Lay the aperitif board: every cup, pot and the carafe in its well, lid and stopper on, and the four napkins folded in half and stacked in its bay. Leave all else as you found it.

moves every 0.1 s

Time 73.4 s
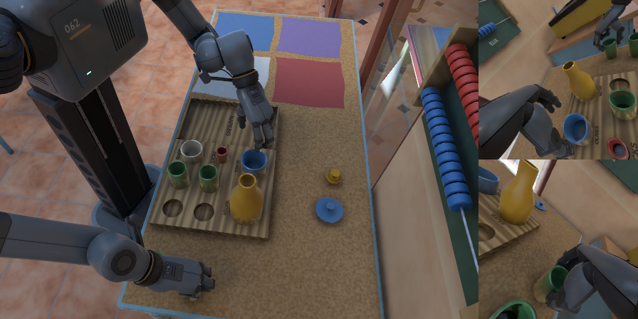C555 R475692302500600500600500495044t517517623i526578624m506576624r487540564e380590300 L513669390500600500445500583069t517496624i527411625m506411625r487460566e474664485

Rr500500497 L544500495500497499500
Rm500490498r500500497 L543501488
Rr500500497 L541502483500498500500
L540502482
Rr500501498 L540502481500498499500
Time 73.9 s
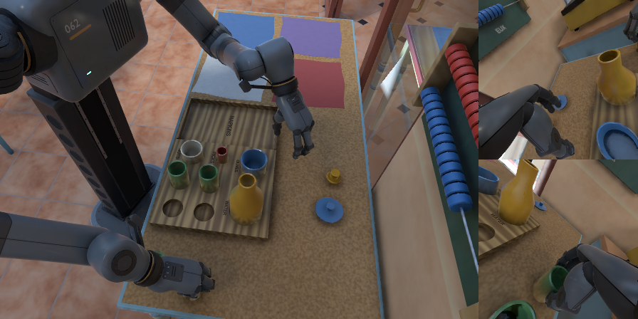C555 R475692302500600500600500495043t517516623i526577624m506575625r487540559e380590300 L537669383499600501442499581069t517496624i527411625m506411625r487460566e485658475

L539503480
L538505479499499499500
Rt502519497r500501499 L536507476499499499500
L532510472
L526514468
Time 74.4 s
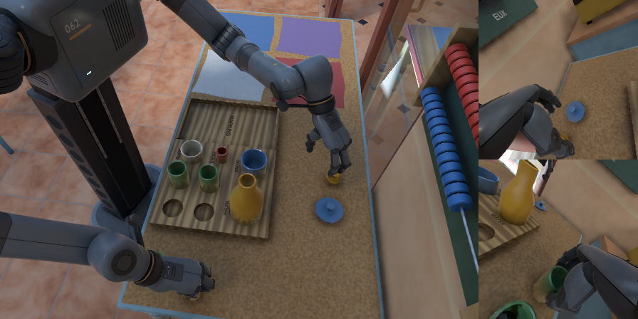C555 R475692302500600500600500495043t517516623i526577624m506575625r487542557e380590300 L557673371499600501440499580069t517496624i527411625m506411625r487460566e495650461

L520517466
L514520469
L510523475
L506525483
L503524489
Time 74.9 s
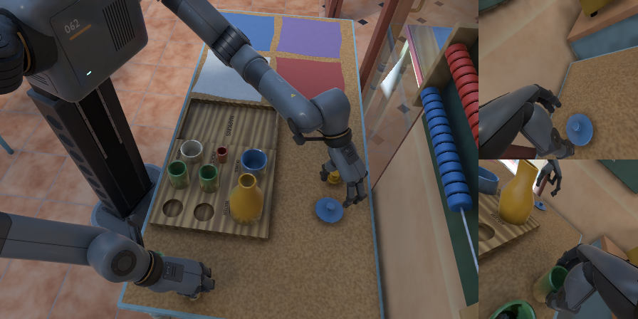C555 R475692302500600500600500495043t517516623i526577624m506575625r487542557e380590300 L564682357499600501440499580069t517496624i527411625m506411625r487460566e497644447

L501522495
L500517498
L499512500500499499500
L499507500
L500504500
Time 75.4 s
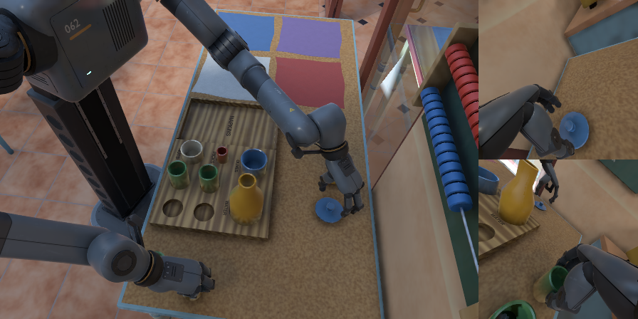C555 R475692302500600500600500495043t517516623i526577624m506575625r487542557e380590300 L565692355500600500439500579069t517496624i527411625m506411625r487460566e495645444

hold
hold
hold
R500497500
R500493500
R500486500
